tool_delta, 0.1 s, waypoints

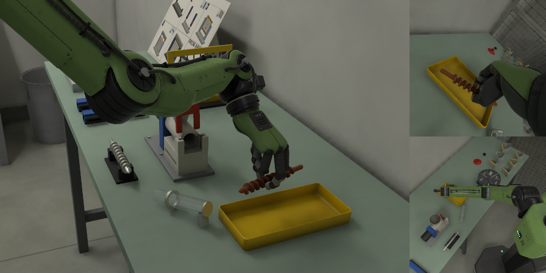R 129 530 883, 0 100 -5, 62 -4 -78, 15, tips 15 31 124, 24 61 125, 6 61 125, -10 42 56. Camera 615, 1 45 90, 100 -1 0

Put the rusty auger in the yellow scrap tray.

R511532503501500527486t503524491i497488496m500489495r500500500
